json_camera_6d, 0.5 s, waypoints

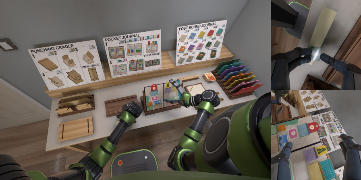R 213 8 783, -76 -44 49, 16 -85 -51, 126, tips 0 -74 146, 12 73 147, -12 73 147. L -43 206 864, 1 65 76, -51 -65 57, 20, tips 0 19 129, 12 -18 130, -12 -19 131. Base. Camera 1704, 0 -53 -85
{"right": {"position": [0.213, 0.008, 0.783], "rotation": [-0.636, 0.306, -0.708, 0.159, -0.847, -0.508], "gripper": 0.126, "thumb": [0.000, -0.074, 0.146], "index": [0.012, 0.073, 0.147], "middle": [-0.012, 0.073, 0.147]}, "left": {"position": [-0.043, 0.206, 0.864], "rotation": [-0.859, 0.395, -0.327, -0.513, -0.645, 0.566], "gripper": 0.020, "thumb": [0.000, 0.019, 0.129], "index": [0.012, -0.018, 0.130], "middle": [-0.012, -0.019, 0.131]}, "base": [0.000, 0.000, 0.000]}

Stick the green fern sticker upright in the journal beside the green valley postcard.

{"right": {"position": [0.213, 0.008, 0.782], "rotation": [-0.636, 0.306, -0.709, 0.159, -0.847, -0.508], "gripper": 0.126, "thumb": [0.000, -0.074, 0.146], "index": [0.012, 0.073, 0.147], "middle": [-0.012, 0.073, 0.147]}, "left": {"position": [-0.040, 0.209, 0.863], "rotation": [-0.858, 0.395, -0.328, -0.513, -0.645, 0.566], "gripper": 0.020, "thumb": [0.000, 0.020, 0.130], "index": [0.012, -0.018, 0.130], "middle": [-0.012, -0.019, 0.130]}, "base": [0.000, 0.000, 0.000]}
